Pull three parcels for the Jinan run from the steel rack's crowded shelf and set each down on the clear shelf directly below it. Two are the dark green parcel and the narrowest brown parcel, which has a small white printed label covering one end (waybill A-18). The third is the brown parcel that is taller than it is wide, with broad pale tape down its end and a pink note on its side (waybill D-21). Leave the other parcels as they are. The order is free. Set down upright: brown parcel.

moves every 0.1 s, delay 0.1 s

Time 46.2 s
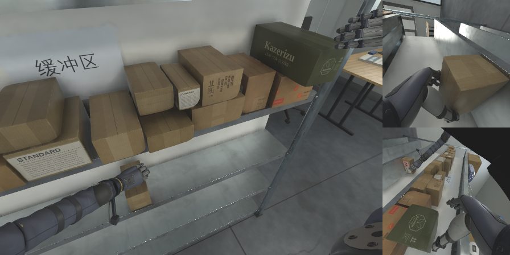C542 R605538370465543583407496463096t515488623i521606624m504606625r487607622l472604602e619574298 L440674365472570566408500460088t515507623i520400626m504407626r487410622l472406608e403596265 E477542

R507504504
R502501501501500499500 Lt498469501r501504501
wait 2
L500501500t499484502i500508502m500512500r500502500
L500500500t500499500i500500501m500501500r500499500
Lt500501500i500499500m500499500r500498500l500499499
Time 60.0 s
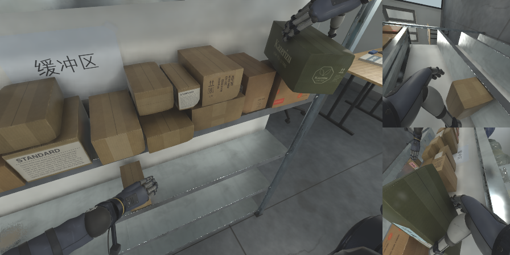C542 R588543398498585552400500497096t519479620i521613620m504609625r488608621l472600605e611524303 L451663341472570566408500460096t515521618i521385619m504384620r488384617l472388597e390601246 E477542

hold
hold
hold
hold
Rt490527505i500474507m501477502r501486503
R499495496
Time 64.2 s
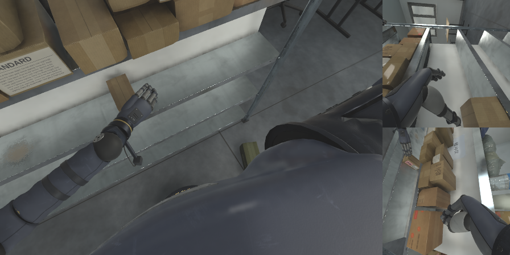C566 R580531389506585552401500512000t515548622i522552626m507549624r487552622l472553610e620540307 L457641335470561573419523447096t515514622i521392623m504392625r488392621l472394601e397607229 E472566

R515526480499498500500t500429496i501560493m500567494r497568488l497562483 L503493479t500493502i500502501m500505500r500505500l500502501
R519533476498498500500t500425491i500567485m499564489r501552486l500551479 L504492477i500501500m500501500r500501500l500502501
R520539475498498500500t497450483i498544483r504526488e488558502 L504492476t500489503i500507501m500503501
R520542475498497500500i498519488m498514492r503511493l504508493e492550491 L503492477t500498500i500502500m500501500r500501500
R520544475497497500500t500492494m499508495l502505494e499540479 L502493479t500489502i500504501m500504500
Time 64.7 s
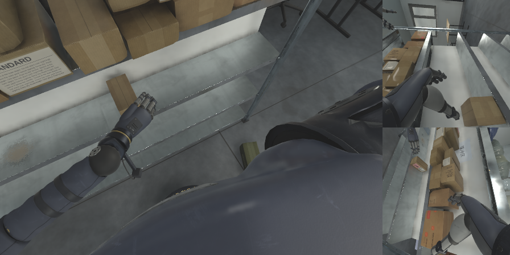C566 R588548377504586551400499508096t514472614i522622613m504620616r487622611l468618592e615570308 L458637323470561573418523447084t515502626i521404626m504402625r488401622l472402606e394607220 E472566

R519544475497497499500e504532470 L503494482t500505499i500497500m500499500
R519545476497497499500e506527465 L502496489t500499500i500502500m500501500
R518546478497498500500l500501499e507522461 L501499496t500491500i500507500m500503500
R517547481497498500500l500500501e507517458 Lt500478501i500512501m500506500
R516547482498497499500e508510456 Lt500506498i500495499m500498500
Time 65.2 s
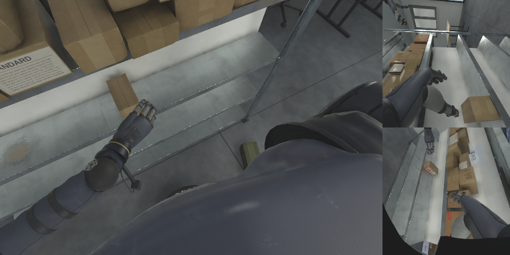C566 R598572365501588547400500503096t515467610i521626610m504626612r487627608l470622587e618584288 L459635317470561573418523447073t515495626i521408626m504405625r488401622l472402606e393606217 E472566

R515547482498497500500l501500500e508506456 Lt500514498
R515548482497497500500l500500499e502509463
R515548482497497500500e495514472
R514549483498498500500e492516476
R513549484498498500500
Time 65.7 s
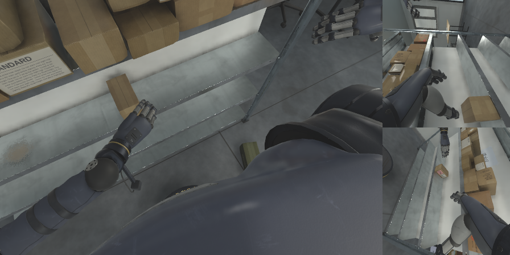C566 R607599355499590544400500497096t515467610i521626610m504626612r487627608l471620589e618591270 L459635317470561573418523447087t515504625i521402625m504402625r488401622l472402606e394607217 E472566

R513549483498497500500
R513549483497497499500
R513549483497498499500
R513549483498498500500
R512549483498498500500
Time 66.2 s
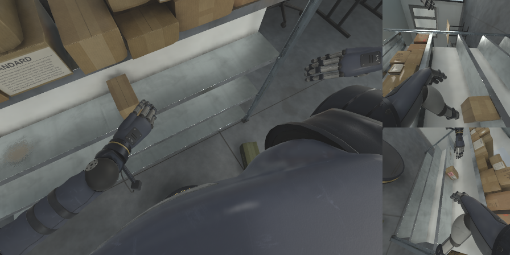C566 R614626346497592540400500493096t515467610i521626610m504626612r487627608l471620590e613598260 L459635317470561573418523447087t515504625i521402625m504402625r488401622l472402606e394606217 E472566

R512548483497498499500
R512548483497498499500
R511547483498498500500
R510545485498499500500
R508537487498499499500
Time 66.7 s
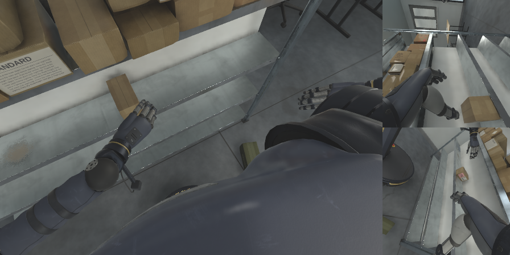C566 R620652336496593536401500489096t515467610i521626610m504626612r487627608l471620590e609601258 L459635317470561573418523447087t515504625i521402625m504402625r488401622l472402606e394606217 E472566

R506529490
R504516494
R501505498
hold
hold
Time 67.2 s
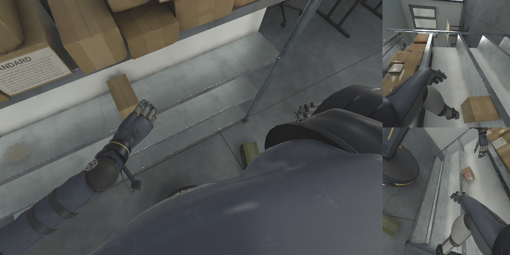C566 R622663333496594534401500488096t515467610i521626610m504626612r487627608l471620590e608603258 L459635317470561573418523447087t515504625i521402625m504402625r488401622l472402606e394606217 E472566

hold
hold
hold
R500501502
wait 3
R500500500
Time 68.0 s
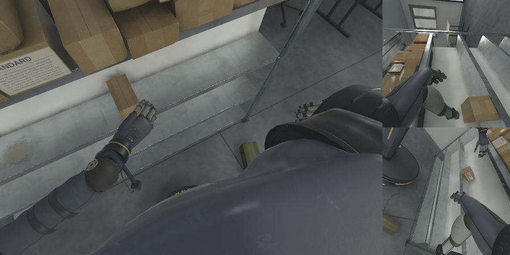C566 R622663333496594534401500488096t515467610i521626610m504626612r487627608l471620590e608603259 L459635317470561573418523447087t515504625i521402625m504402625r488401622l472402606e394606217 E472566

R500503500e502501501 L500503500e499502501
R500506500e502505501 L500506500e499506501
R500510500e501509501 L500510500e500510500
R500512500e501513501 L500513500e500513500
R500515500e501516501 L500516500e500517500
R500518500e501519501 L500518499e500519500
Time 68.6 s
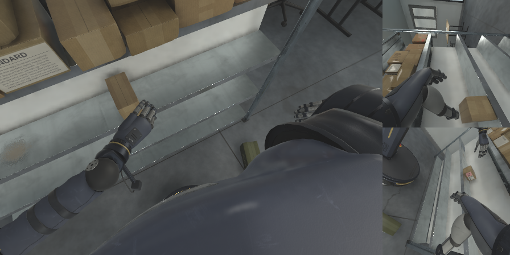C566 R622663334496594534401500488096t515467610i521626610m504626612r487627608l471620590e609603259 L459635317470561573418523447087t515504625i521402625m504402625r488401622l472402606e394607217 E472566

R500522500e500520501 L500521499e500521499
R500525500e499522502 L500524500e501522499
R500524500e499522502 L500524500e501522499
R500522499e500521501 L500522500e501521499
R500520499e500520500 L500520500e500520500
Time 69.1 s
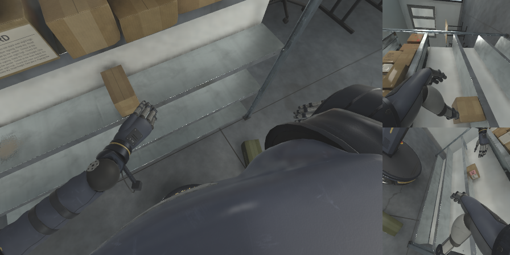C566 R623665333496594534401500488096t515467610i521626610m504626612r487627608l471620590e609602259 L459636317470561573419523447087t515504625i521402625m504402625r488401622l472402606e394607216 E472566

R500519500e501520501 L500519500e500520501
R500521500e500520501 L500521500e500521500
R500520500e500520501 L500520500e500520500
R499518500e500519500 L500519500e499519500
R499519500e500519501 L500519500e500519500
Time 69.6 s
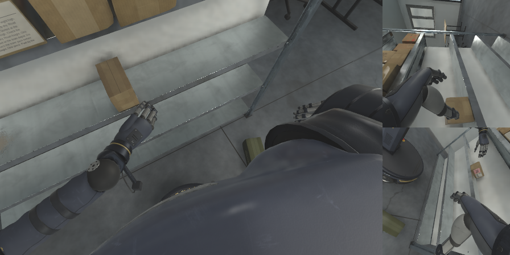C566 R622665333496594534401500488096t515467610i521626610m504626612r487627608l471620590e608603259 L459637317470561573419523447087t515504625i521402625m504402625r488401622l472402606e394607217 E472566

R500518499e501519501 L500518500e500519500
R500519500e501519501 L500519500e500520500
R500519500e501520501 L500520500e500520500
R500519500e500520501 L500520500e500520500
R500519500e500520501 L500519500e499519500
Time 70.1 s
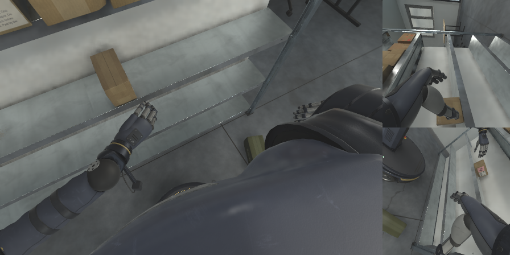C566 R622665333496594534401500488096t515467610i521626610m504626612r487627608l471620590e608603259 L459637317470561573418523447087t515504625i521402625m504402625r488401622l472402606e394607217 E472566

R500520500e501519501 L500519500e499519500
R500520500e501519501 L499519500e500520500
R500519500e500520501 L500520500e500520500
R500519500e500520501 L500520499e500520500
R500519500e500520500 L500519500e500520500
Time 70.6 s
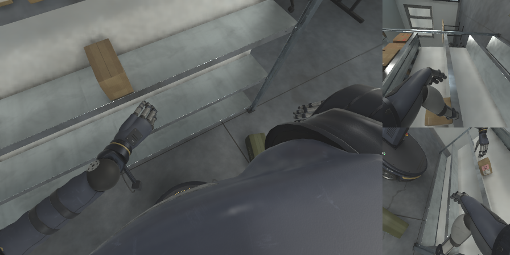C566 R623665334496594534401500488096t515467610i521626610m504626612r487627608l471620590e608604259 L459637317470561573418523447087t515504625i521402625m504402625r488401622l472402606e394608217 E472566

R500520499e501520500 L500519500e500520500
R500520499e500520500 L500520500e500520500
R500519500e500520501 L500520500e499520500
R499519500e501520501 L500519500e499520500
R499521500e500520501 L500520500e500520500
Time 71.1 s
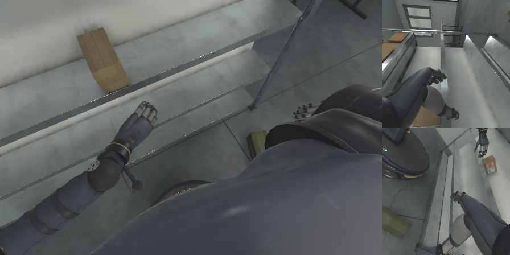C566 R623665333496594534401500488096t515467610i521626610m504626612r487627608l471620590e609604259 L459637317470561573418523447087t515504625i521402625m504402625r488401622l472402606e394608217 E472566

R500519500e501519501 L500519500e499519500
R500519500e501519501 L500520500e500520500
R500519500e501520501 L500519500e500520500
R500520500e500520501 L500520500e500520500
R500518500e500520501 L500519500e499519500
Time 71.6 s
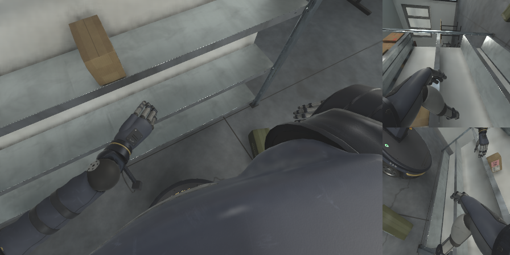C566 R622665333496594534401500488096t515467610i521626610m504626612r487627608l471620590e609603259 L459637317470561573418523447087t515504625i521402625m504402625r488401622l472402606e394608217 E472566

R500519500e500520501 L500519500e500519500
R500519500e500519501 L500519500e500520500
R500519500e501519501 L500519500e500520500
R500520500e501520501 L500520500e500520500
R500520499e500520501 L500520499e499520500
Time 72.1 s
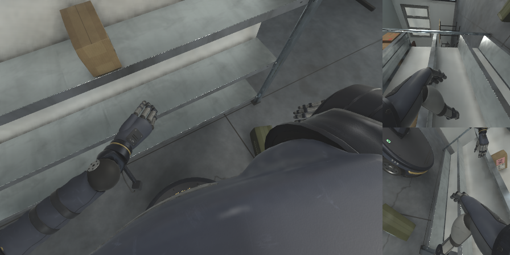C566 R623665334496594534401500488096t515467610i521626610m504626612r487627608l471620590e609604259 L459637317470561573418523447087t515504625i521402625m504402625r488401622l472402606e394608217 E472566

R500519499e500520500 L500520499e499520500
R500519500e501520500 L499519500e500520500
R500520500e501520501 L499519500e500520500
R500520500e500520501 L500520500e500520500
R499518500e500520500 L500519500e500519501
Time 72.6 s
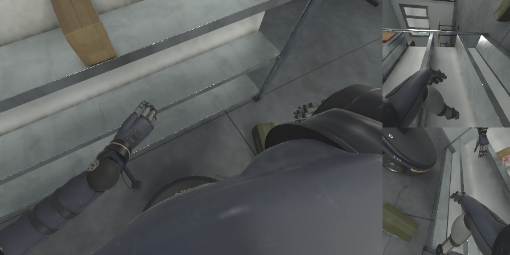C566 R623665333496594534401500488096t515467610i521626610m504626612r487627608l471620590e609603259 L459636317470561573418523447087t515504625i521402625m504402625r488401622l472402606e394608217 E472566

R499515500e501519500 L500516500e499519502
R500512500e502516499 L500512500e498516502
R500509500e501511500 L500508500e499511501
R500506500e500506501 L500505500e500506500
L500503500e500502500
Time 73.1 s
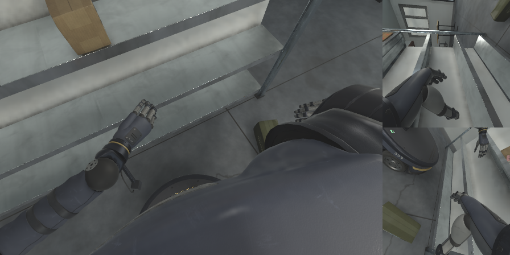C566 R622663334496594534401500488096t515467610i521626610m504626612r487627608l471620590e609602259 L459634317470561573418523447087t515504625i521402625m504402625r488401622l472402606e393606217 E472566

hold
hold
hold
R500503499 L500503500
R500506500e501506501 L500506500e500506500
R500510500e501511501 L500510500e500511500
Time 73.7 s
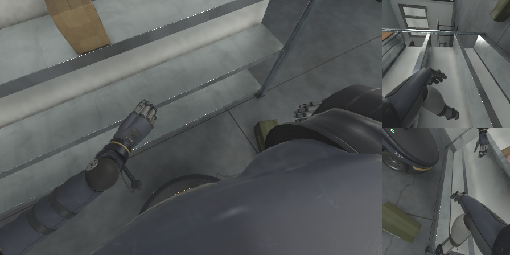C566 R622663333496594534401500488096t515467610i521626610m504626612r487627608l471620590e609603259 L459635317470561573418523447087t515504625i521402625m504402625r488401622l472402606e394607217 E472566

R500514500e501515501 L500514500e499515500
R500517500e500518501 L500518500e500518500
R500521500e500520501 L500522499e500521499
R500525500e500521502 L500525500e501522498
R500525500e499521502 L500525500e502522498
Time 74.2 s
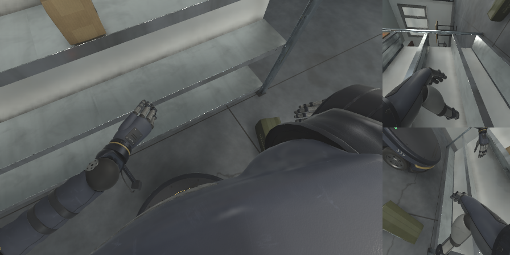C566 R622664333496594534401500488096t515467610i521626610m504626612r487627608l471620590e609603259 L459636317470561573418523447087t515504625i521402625m504402625r488401622l472402606e394608217 E472566

R500522500e500520502 L500521500e501521499
R500520500e500520501 L500519500e500520500
R500519500e500520501 L500520500e500520500
R500518500e500520500 L500519500e499519501
R500519500e500520500 L500520500e499520500
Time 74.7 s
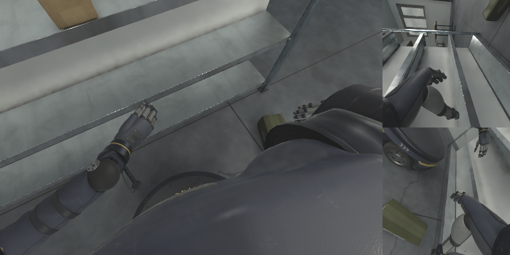C566 R623665334496594534401500488096t515467610i521626610m504626612r487627608l471620590e609603259 L459637317470561573419523447087t515504625i521402625m504402625r488401622l472402606e394607217 E472566

R500520499e501520500 L500519500e500520500
R500521500e500520501 L500520500e500520500
R500520500e500520501 L500520500e500520500
R499519500e500520501 L500520500e500520500
R500519500e501519500 L500519500e500520500
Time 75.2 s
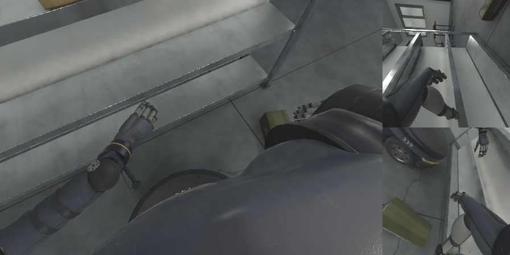C566 R622665333496594534401500488096t515467610i521626610m504626612r487627608l471620590e608603259 L459637317470561573418523447087t515504625i521402625m504402625r488401622l472402606e394607217 E472566

R500519500e501519501 L500519500e499520500
R500519500e500520501 L500519500e499520500
R500519500e500520500 L500519500e499520500
R500520500e500520501 L500520500e500520500
R500520500e500520501 L500520500e500520500
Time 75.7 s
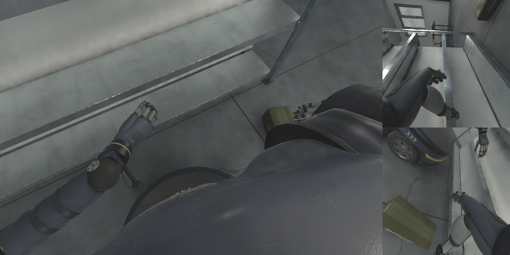C566 R623665334496594534401500488096t515467610i521626610m504626612r487627608l471620590e609604259 L459636317470561573418523447087t515504625i521402625m504402625r488401622l472402606e394608217 E472566

R500519500e500520500 L500519500e500520500
R500520499e501520500 L500520500e500520500
R500521499e500520501 L500521500e500520500
R500519500e500520501 L500520500e500519500
R500518500e501519501 L500519500e500519500
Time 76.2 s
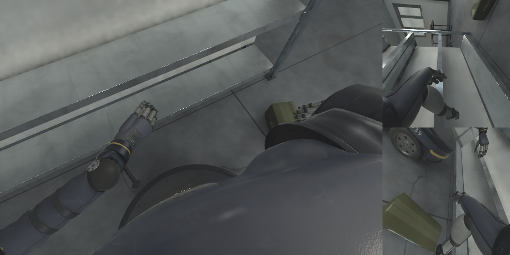C566 R623665333496594534401500488096t515467610i521626610m504626612r487627608l471620590e608604259 L459637317470561573419523447087t515504625i521402625m504402625r488401622l472402606e394608217 E472566

R500518500e501519501 L500518500e499519500
R500520500e501520501 L500519500e500520500
R499520500e500520501 L500520499e500520500
R500519500e501519501 L500519499e500519500
R500519500e501519501 L500519500e500519500
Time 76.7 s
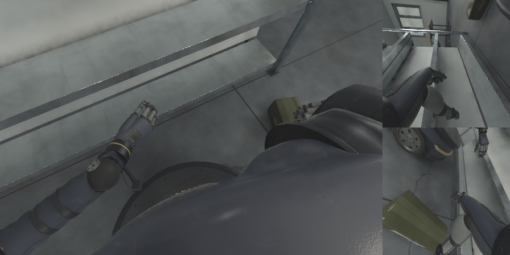C566 R622665333496594534401500488096t515467610i521626610m504626612r487627608l471620590e609603259 L459637317470561573419523447087t515504625i521402625m504402625r488401622l472402606e394608217 E472566

R500519500e501519501 L500519500e500520500
R500517500e501520500 L500517500e499519501
R500514500e501519499 L500514500e498518502
R500510500e501514499 L500510500e498514502
R500506500e501508500 L500506500e499508501
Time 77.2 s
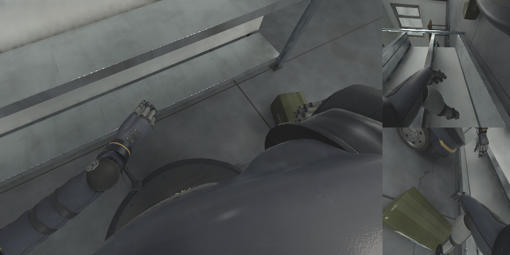C566 R623663333496594534401500488096t515467610i521626610m504626612r487627608l471620590e609603259 L459635317470561573418523447087t515504625i521402625m504402625r488401622l472402606e393607217 E472566

L499503500
hold
L500501500
hold
hold
R499510502
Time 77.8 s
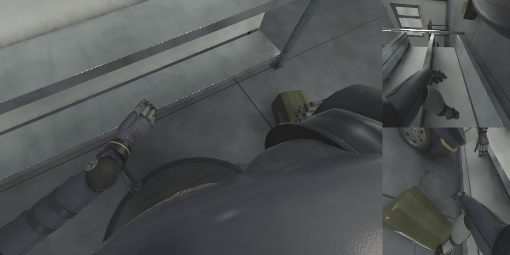C566 R623663334496594534401500488096t515467610i521626610m504626612r487627608l471620590e609602259 L459635317470561573418523447087t515504625i521402625m504402625r488401622l472402606e393606217 E472566

R499520505
R499526508499499500500
R499528510
R499529510500500500500
R499528509
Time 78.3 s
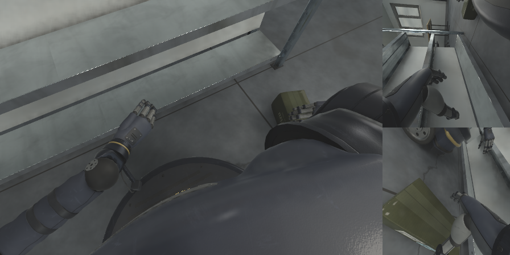C566 R622676338496594534401500488096t515467610i521626610m504626612r487627608l471620590e607605268 L459635317470561573418523447087t515504625i521402625m504402625r488401622l472402606e393606217 E472566

R499523508
R499516506
R499509503
hold
R500500500
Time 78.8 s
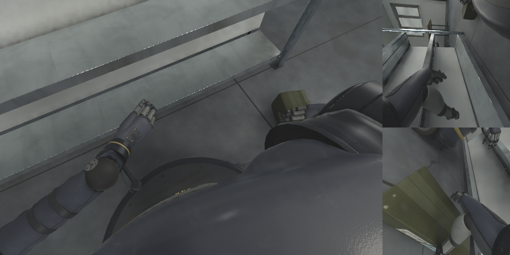C566 R622684340496594534401500488096t515467610i521626610m504626612r487627608l471620590e605606275 L459635317470561573418523447087t515504625i521402625m504402625r488401622l472402606e393606217 E472566

Rt500503503i500497503m500496504r500495504l501495505
Rt500506504i500496504m500495504l501494506
Ri500496504m500494504r500494504
Ri500494504m500494504r500494504l500495504
Rt500498499i500494504m500495504r500495504l500495504
Rt500496497i500494504m500495503r500496503l500495503
